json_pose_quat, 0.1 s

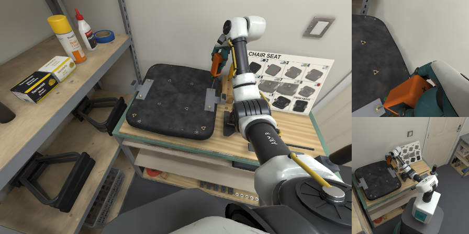R 626 -455 272, 3 -1 -100, 100 5 3, 36, tips 15 20 124, 23 71 126, 6 71 125, -10 43 55, -22 42 51. Base. Head -20 50. Camera 74 -31 677, 59 -22 -78, -34 -94 0
{"arm": {"position": [0.626, -0.455, 0.272], "rotation": [0.012, 0.690, 0.724, 0.006], "gripper": 0.036, "thumb": [0.015, 0.020, 0.124], "index": [0.023, 0.071, 0.126], "middle": [0.006, 0.071, 0.125], "ring": [-0.010, 0.043, 0.055], "little": [-0.022, 0.042, 0.051]}, "base": [0.000, 0.000, 0.000], "head": [-0.348, 0.873]}

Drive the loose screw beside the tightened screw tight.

{"arm": {"rotation": [0.011, 0.690, 0.724, 0.006], "gripper": 0.021, "thumb": [0.018, 0.054, 0.112], "index": [0.022, 0.053, 0.121], "middle": [0.005, 0.054, 0.119], "ring": [-0.011, 0.042, 0.056]}}
